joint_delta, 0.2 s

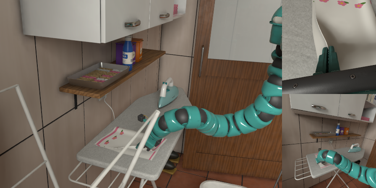R joints -41 4 19 30 4 -37 36, 634 -32 918, 60 -23 -77, 1 -96 30, 2. Torso joints 776. Camera 272 985 1567, 32 -88 -35, -94 -35 4

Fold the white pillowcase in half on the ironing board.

R453501509490483496504498
